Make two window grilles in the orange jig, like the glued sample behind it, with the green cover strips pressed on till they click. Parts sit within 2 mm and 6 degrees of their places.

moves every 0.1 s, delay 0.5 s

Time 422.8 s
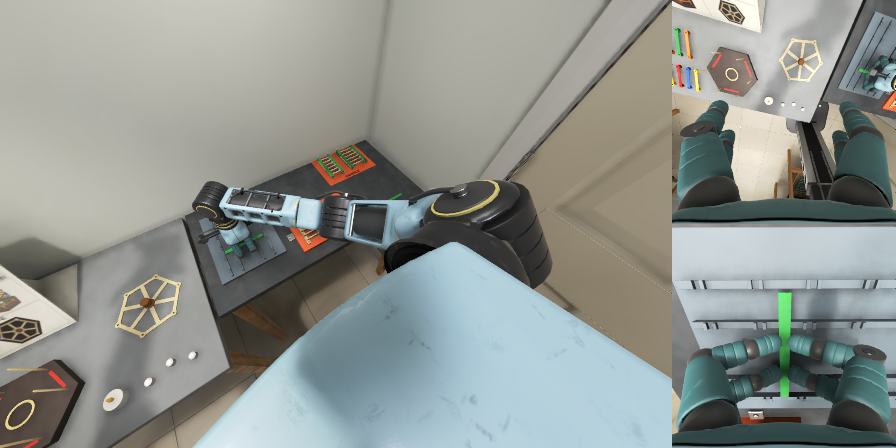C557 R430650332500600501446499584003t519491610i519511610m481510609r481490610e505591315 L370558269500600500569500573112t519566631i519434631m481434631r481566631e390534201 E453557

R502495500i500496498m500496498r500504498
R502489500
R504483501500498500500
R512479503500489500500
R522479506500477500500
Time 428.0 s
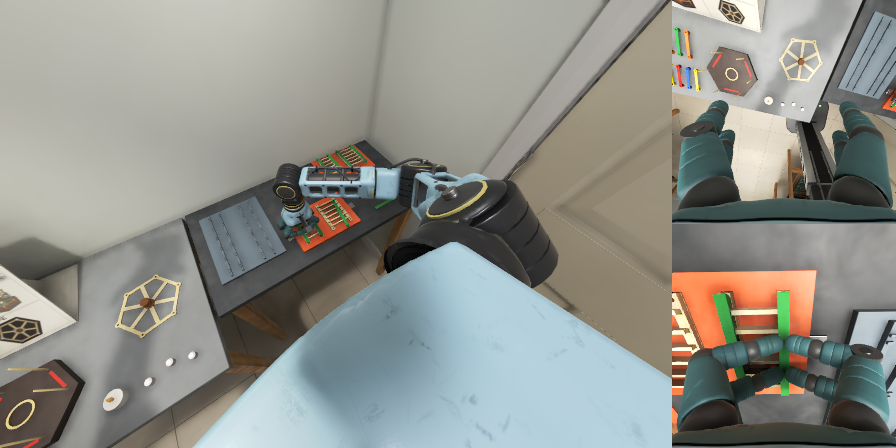C557 R472649345500600500416500446001t519492608i519509608m481509608r481492608e547584332 L370558269500600500569500573112t519566631i519434631m481434631r481566631e389534202 E453557

R501499499i500499499m500499499r500501499
Rt500499500i500501500m500501500r500499500
Rt500496500i500504500m500504500r500497500
R501497499t500494500i500506500m500506500r500494500
R504491500
R509485503t500497500
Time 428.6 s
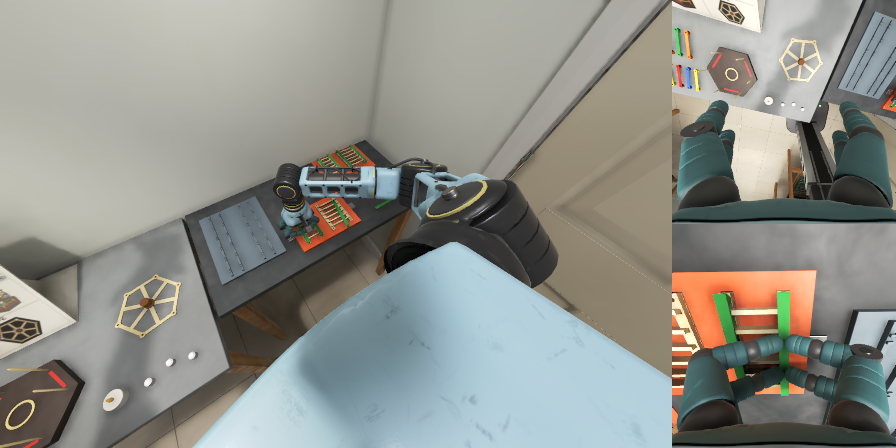C557 R472649345500600500416500446001t519492608i519509608m481509608r481492608e547584332 L370558269500600500569500573112t519566631i519434631m481434631r481566631e389534201 E453557

R522482510500502500500i500502501m500502501r500498501
R537484517500504500500m500501501
R554490525500507500500
R564494530500509500500r500499500
R565499530500509500500
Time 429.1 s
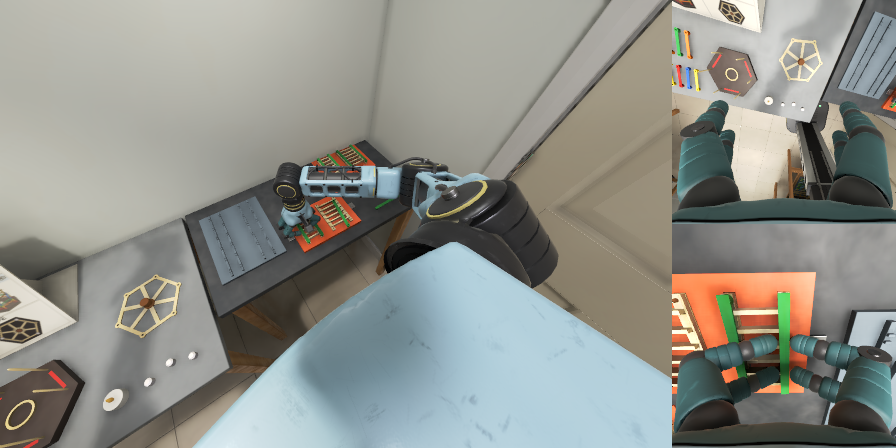C557 R472647345500600500416500446011t519486609i519514608m481514608r481487608e548584332 L370558269500600500569500573112t519566631i519434631m481434631r481566631e389534201 E453557

R560503527500508500500
R546509520500506500500
R531512514
R517510507
R508506503
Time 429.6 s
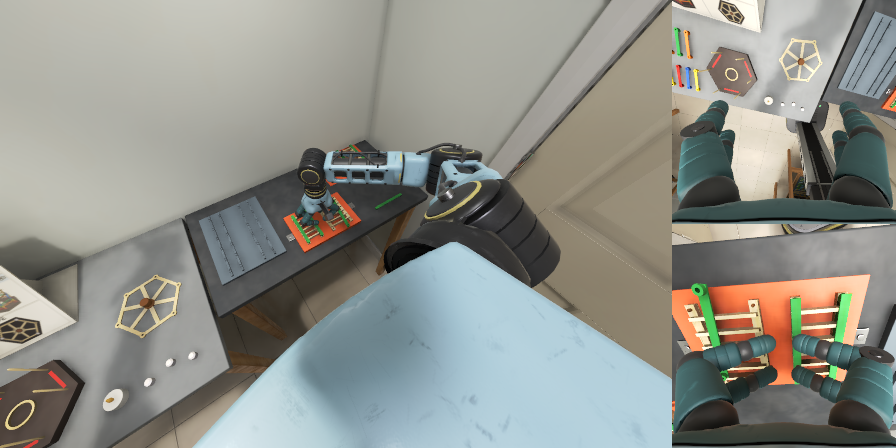C557 R489643353499600500412499453013t519485609i519515609m481515609r481485609e561576333 L370558269500600500569500573112t519566631i519434631m481434631r481566631e389534201 E453557

hold
hold
hold
hold
R500502500500499500500t500501500i500498499m500498499r500502499
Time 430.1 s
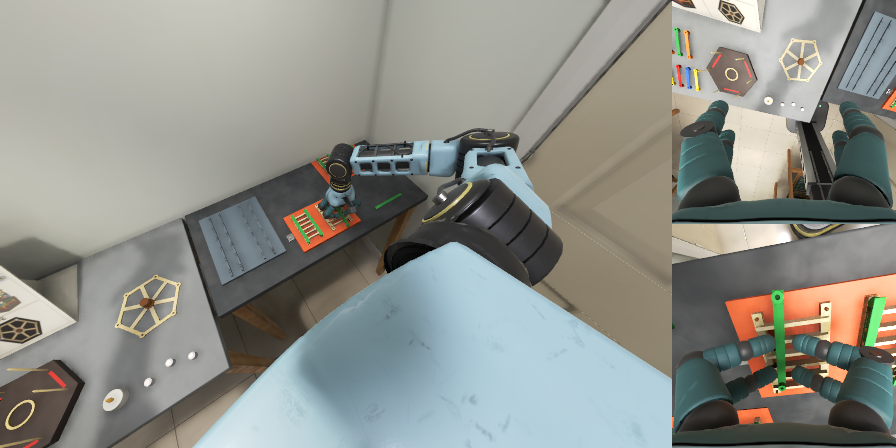C557 R504646360499600500409499458013t519485609i519515609m481515609r481485609e572566332 L370558269500600500569500573112t519566631i519434631m481434631r481566631e389534201 E453557

R499504500t500503499i500495497m500495497r500505497
R499505500t500501500i500498499m500498499r500502499
R499504500500499500500t500503499i500495498m500495498r500505498
R500503499t500500501i500501502m500501502r500499502
hold
R501501499
hold
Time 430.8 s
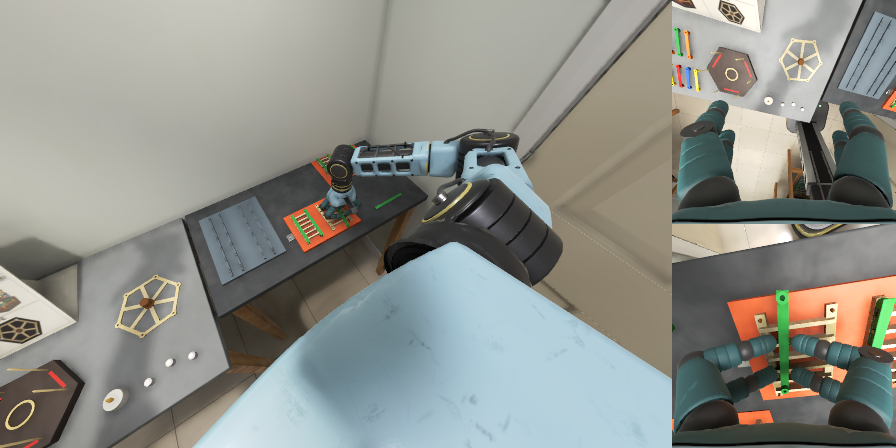C557 R504647360499600500409499458011t519486608i519514608m481514608r481486608e572567332 L370558269500600500569500573112t519566631i519434631m481434631r481566631e389534201 E453557

hold
hold
Rt500505500i500495500m500495500r500505500
hold
Rt500505500i500495500m500495500r500505500
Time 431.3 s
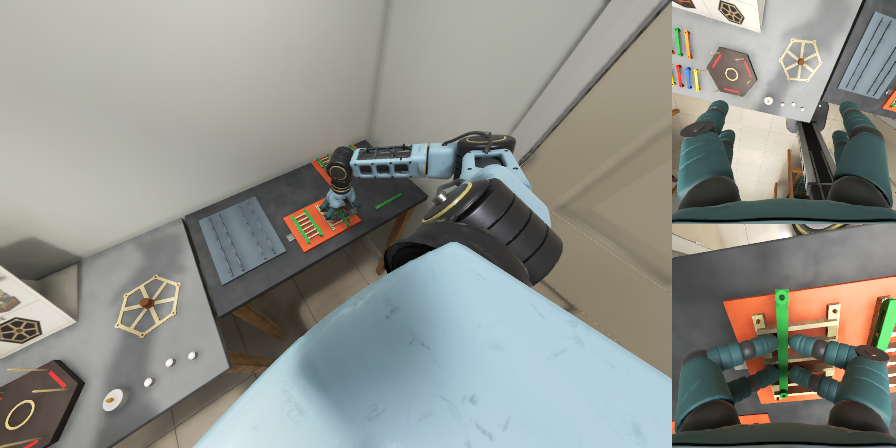C557 R504649360499600500410499457009t519488609i519513609m481513609r481487609e571568332 L370558269500600500569500573112t519566631i519434631m481434631r481566631e389534201 E453557

Rt500501500i500499500m500499500r500501500
Rt500501499i500498498m500498498r500502498
Rt500502498i500496497m500496497r500503497
Rt500502498i500496497r500504497
R500499499t500503498i500495497
R500498499
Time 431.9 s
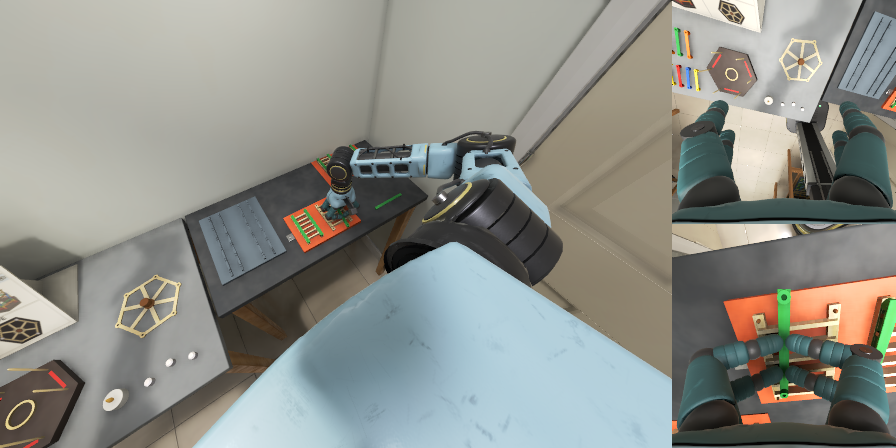C557 R504649361499600500410499457001t519492609i519509610m481509609r481491609e571568332 L370558269500600500569500573112t519566631i519434631m481434631r481566631e389534201 E453557

R500496499
R500494499m500495497
R499488498
R495483497501501500500
R485481492501507500500
R473482487500514500500
R457486481500524500500
R446490478500531500500
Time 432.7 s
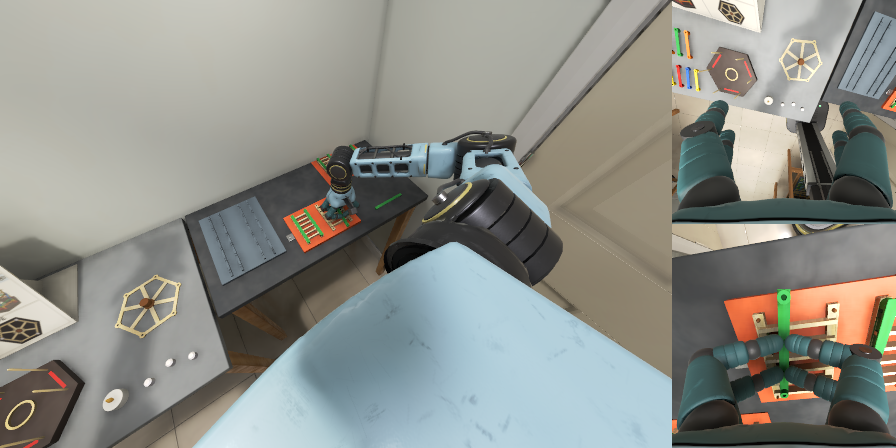C557 R504648360499600500410499457000t519492609i519508609m481508609r481492609e571567332 L370558269500600500569500573112t519566631i519434631m481434631r481566631e389534201 E453557

R437494474500537500500
R432497471500539500500
R430499467500541500500
R430500466500541500500
R430499466501542501500
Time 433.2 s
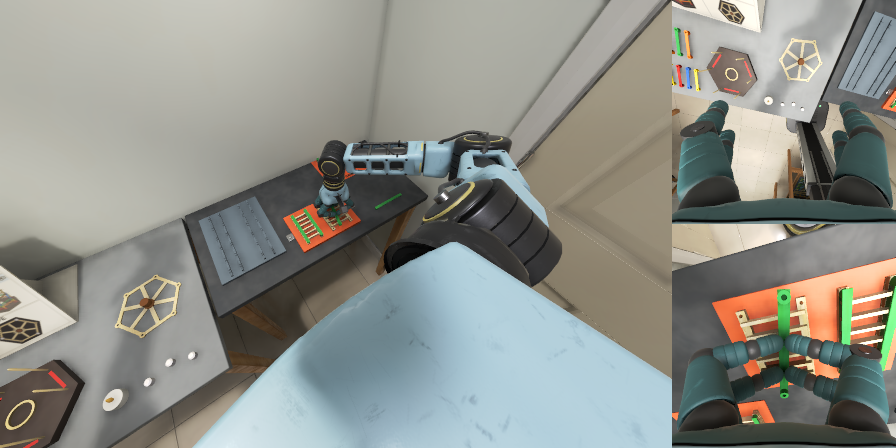C557 R497642357499600500405499468000t519492609i519508609m481508609r481492609e568569333 L370558269500600500569500573112t519566631i519434631m481434631r481566631e389534201 E453557

R430498467501542501500
R430498467501542501500
R430498468501541501500
R435502471501538501500
R443506475501534501500
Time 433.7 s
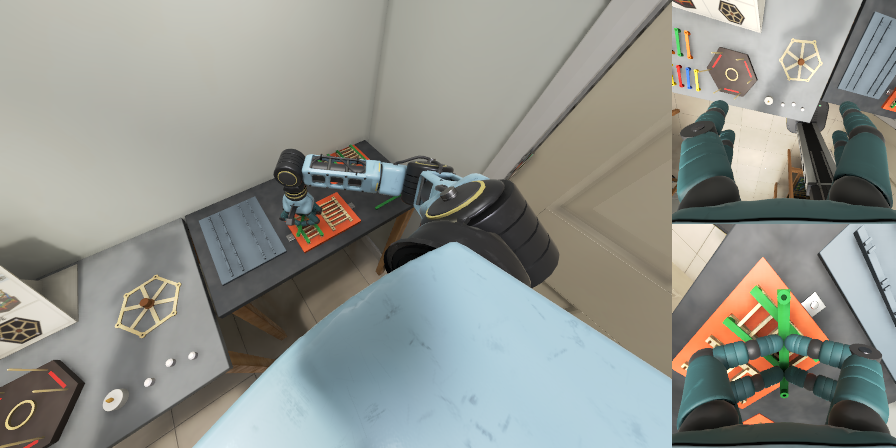C557 R472641347500600500402500519000t519492609i519508609m481508609r481492609e547584332 L370558269500600500569500573112t519566631i519434631m481434631r481566631e389534201 E453557

R457514481501526501500
R472520487500517501500
R485520492500509501500
R494515496
R499510499
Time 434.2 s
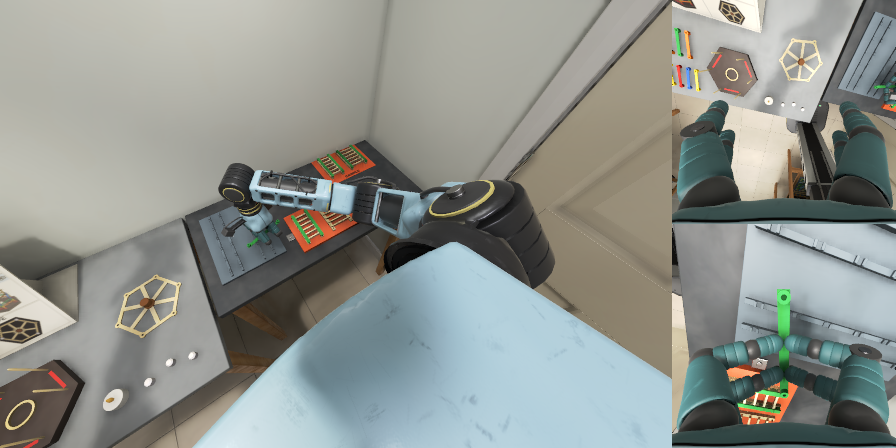C557 R445641335500600500427500568000t519492609i519508609m481508609r481492609e520591324 L370558269500600500569500573112t519566631i519434631m481434631r481566631e389534201 E453557

R501506500
hold
hold
hold
hold
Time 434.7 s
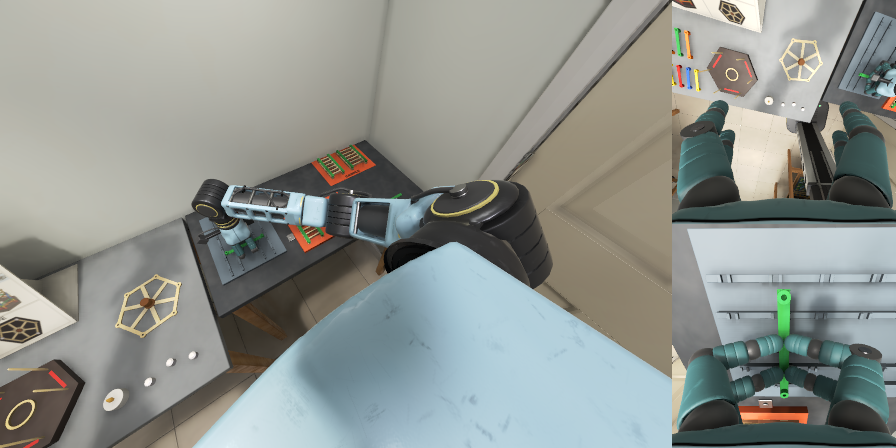C557 R433647329501600500446500584000t519492609i519508609m481508609r481492609e508591317 L370558269500600500569500573112t519566631i519434631m481434631r481566631e390534201 E453557

hold
hold
hold
R502500500
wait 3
R501499499
R501500499
hold
hold
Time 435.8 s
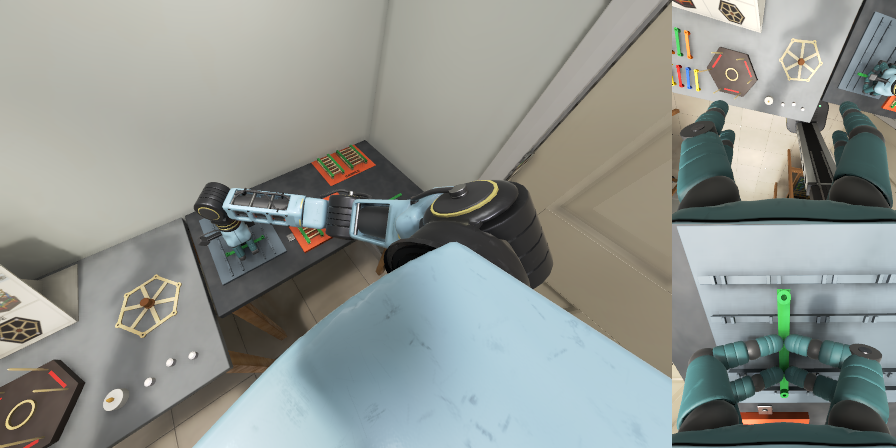C557 R433649330500600500446500584000t519492609i519508609m481508609r481492609e508592317 L370558269500600500569500573112t519566631i519434631m481434631r481566631e390534201 E453557

hold
R501500500
R501501500
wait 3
Rt500502498i500496497m500496497r500503498
Rt500501499i500499499m500499499r500501499
Rt500499500i500501500m500501500r500499500
Rt500497500i500504500m500504500r500497500
Rt500494500i500506500m500506500r500494500
Rt500486500i500513500m500512500r500486500
Rt500489500i500510500r500489500
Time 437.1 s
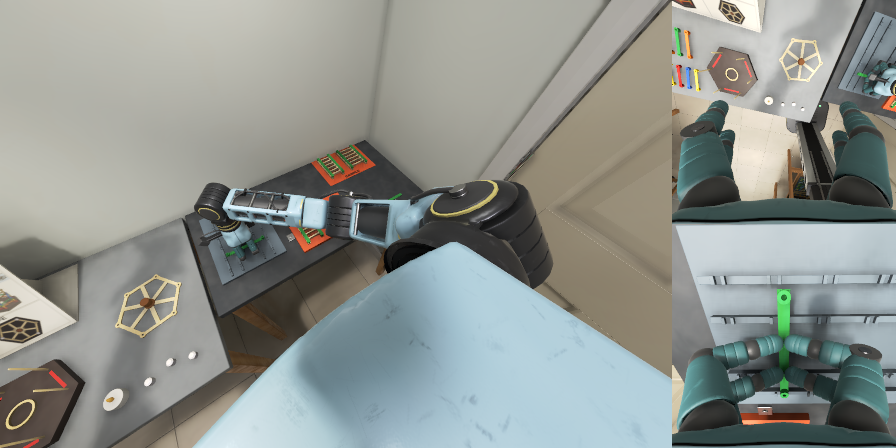C557 R433649330500600500446500584000t519492609i519508609m481508609r481492609e508592317 L370558269500600500569500573112t519566631i519434631m481434631r481566631e389534201 E453557

Rt500494500
Rm500503500r500498500
hold
R501499500501501501500e500498503
R501499500505501503500r500500501
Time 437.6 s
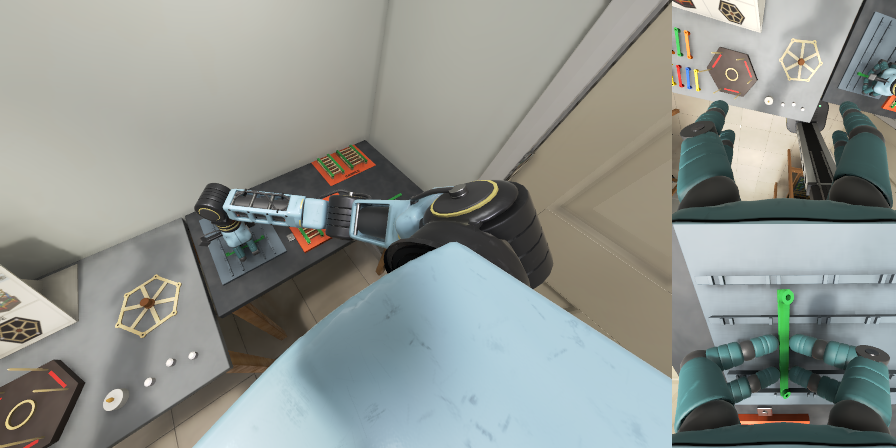C557 R433649330500600500446500584013t519485609i519514609m481514609r481486608e508592316 L370558269500600500569500573112t519566631i519434631m481434631r481566631e390534201 E453557

R500499500510500506500
R500500501514500509500
R499500501515500510500
R499501503514500509500
R499501502511500507500
R500501502507500505500
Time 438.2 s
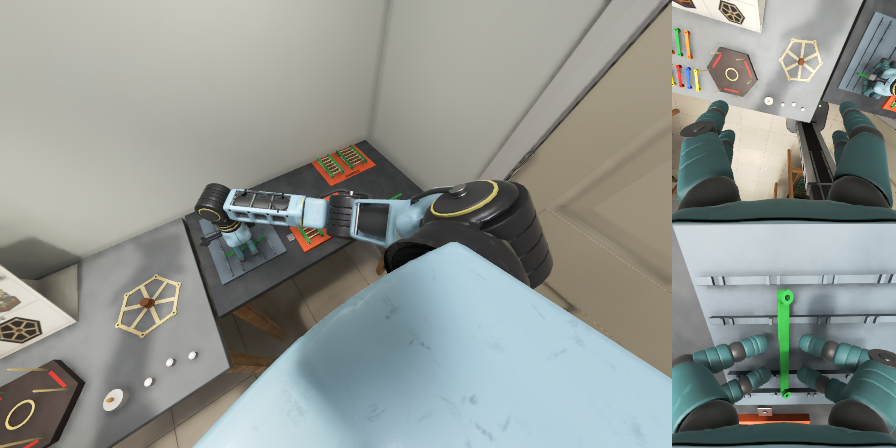C557 R433649330499600501447498584026t519479609i519521609m481521609r481479609e509591317 L370558269500600500569500573112t519566631i519434631m481434631r481566631e390534201 E453557

hold
hold
hold
hold
R500499501
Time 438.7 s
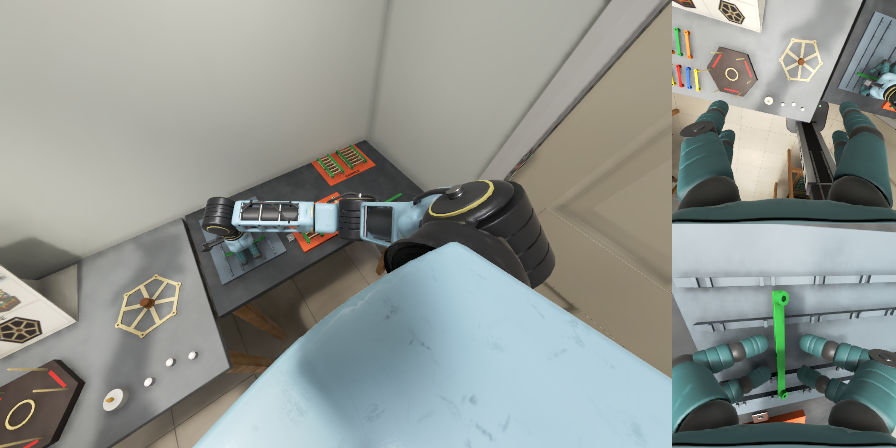C557 R432649331488597519448477582026t519479609i519521609m481521609r481479609e514594317 L370558269500600500569500573112t519566631i519434631m481434631r481566631e389534201 E453557

R500499502
R499499503
R499499503
R499498503
R499498503
R499497503
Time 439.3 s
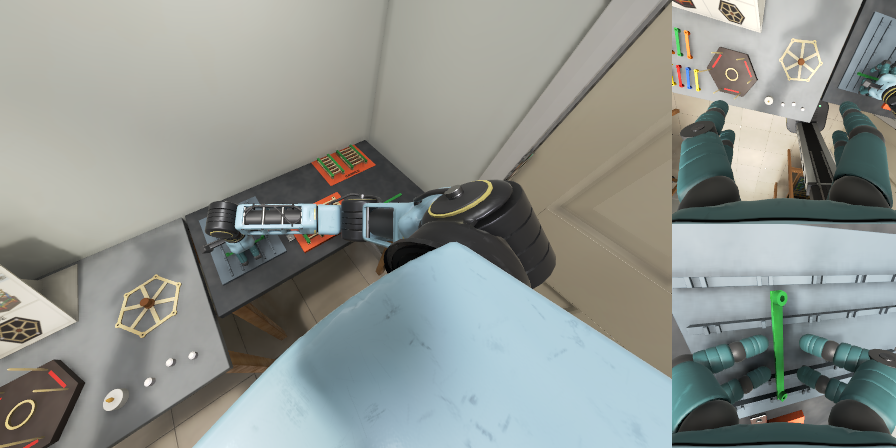C557 R431650331486596522448474582026t519479609i519521609m481521609r481479609e516595317 L370558269500600500569500573112t519566631i519434631m481434631r481566631e389534201 E453557

R499497503
R499496503
R499497503
R499497503
R499498503
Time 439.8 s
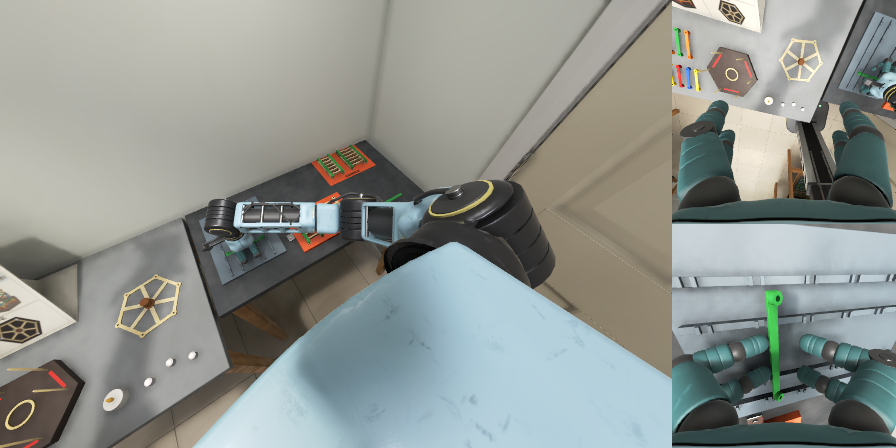C557 R431649332486596522448474582026t519479609i519521609m481521609r481479609e515594318 L370558269500600500569500573112t519566631i519434631m481434631r481566631e390534201 E453557

R499497502
R499497502
hold
hold
hold
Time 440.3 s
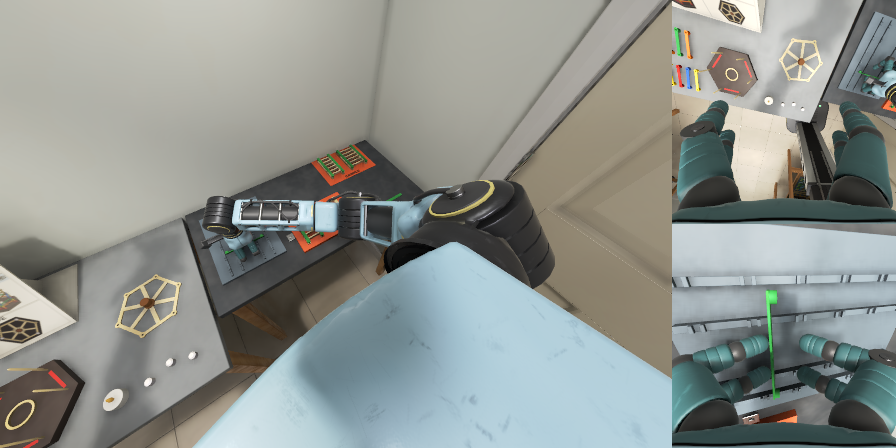C557 R430648334486596522448474582026t519479609i519521609m481521609r481479609e514594318 L370558269500600500569500573112t519566631i519434631m481434631r481566631e389534201 E453557

R501499500
hold
hold
R502500498495500496500t500501500i500498499m500498499r500502499
R503501496489501493500t500504498i500493496m500493496r500507496
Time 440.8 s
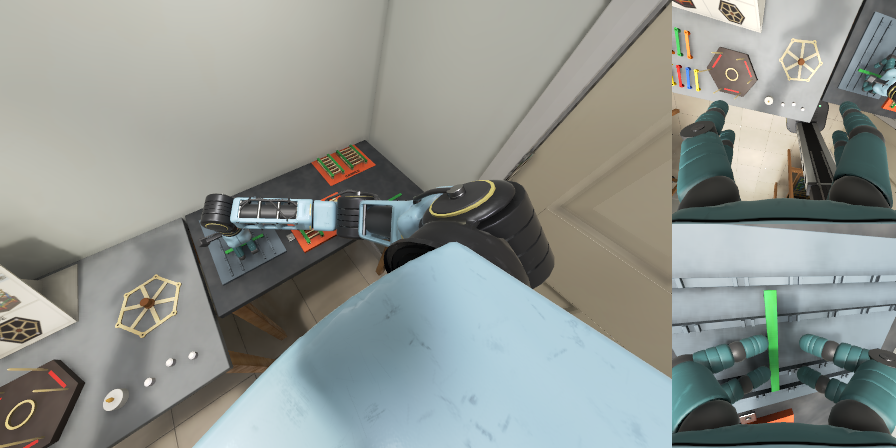C557 R429648335486596522448474582026t519479609i519521609m481521609r481479609e513593318 L370558269500600500569500573112t519566631i519434631m481434631r481566631e389534201 E453557

R504502495485501490500t500501500i500497499m500497499r500503499
R504503495484501490500t500505498i500492497m500493497r500508496
R504504495486501492500t500501501i500499501m500499501r500501501
R504504495490500494500t500504498i500495498m500495498r500505498
R503504497494500497500t500499502i500504503m500503503r500496503
R502504498
Rt500498502
Ri500502501r500498501
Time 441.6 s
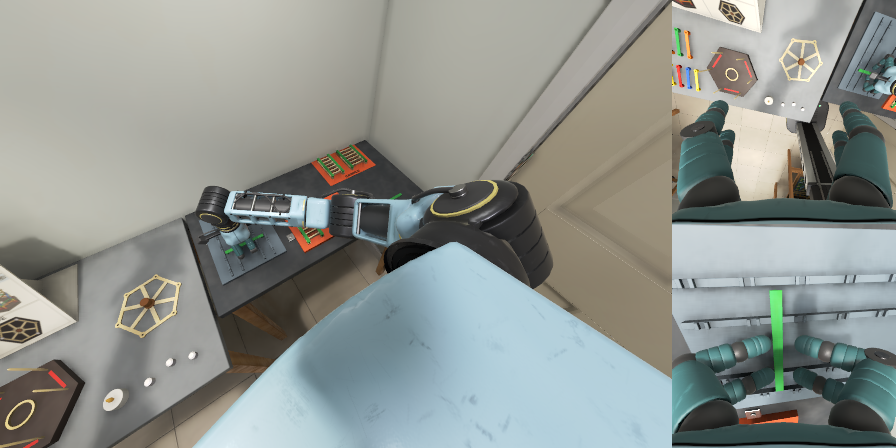C557 R430649333495599510448489584018t519482608i519516607m481516607r481484607e509591317 L370558269500600500569500573112t519566631i519434631m481434631r481566631e390534201 E453557

hold
Rm500501500
hold
hold
Rt500505500i500495500m500495500r500505500
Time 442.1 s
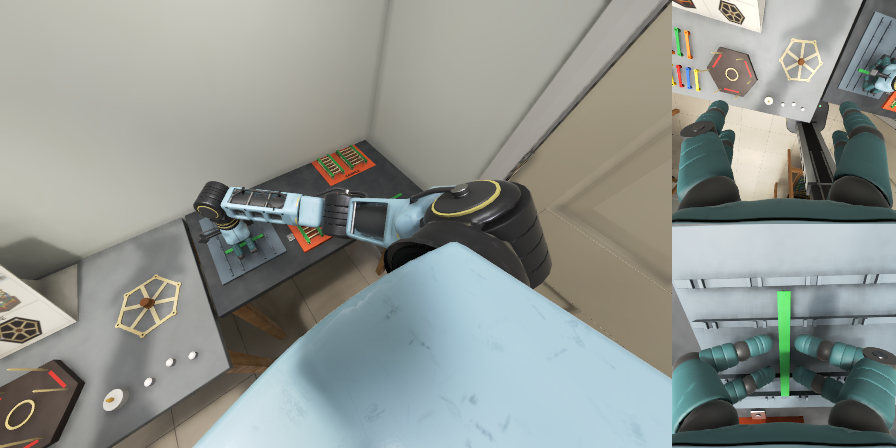C557 R431650332500600501447499585019t519483609i519517609m481517609r481483609e506590317 L370558269500600500569500573112t519566631i519434631m481434631r481566631e390534201 E453557

R501499501
Rt500505500i500495500m500495500r500505500
Rt500505500i500495500m500495500r500505500
Rt500505500i500495500m500495500r500505500
Rt500505500i500495500m500495500r500505500
Rt500500499i500499499m500499499r500501499
Rt500501498i500497497m500498497r500502497
Rt500502498i500496497m500497497r500503497
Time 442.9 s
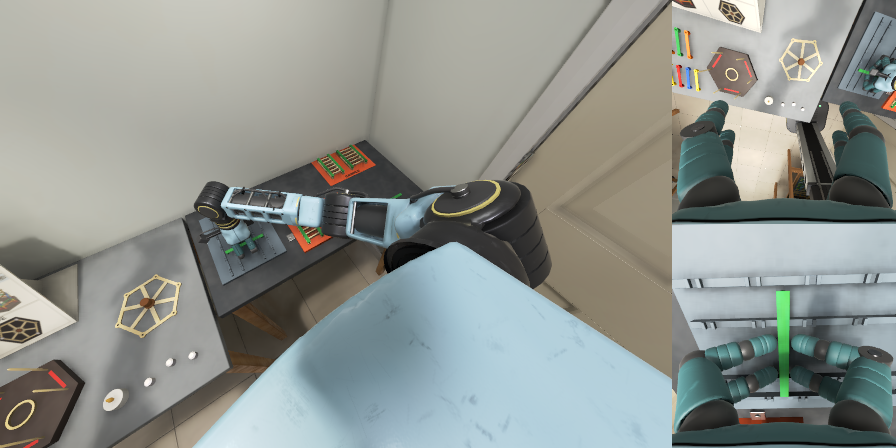C557 R431650332500600501447499585010t519487609i519514609m481514609r481486609e506590317 L370558269500600500569500573112t519566631i519434631m481434631r481566631e390534201 E453557

Rm500496498
R502499500m500497499
R502499500
R502497500t500502499r500503499
R501496500i500497498
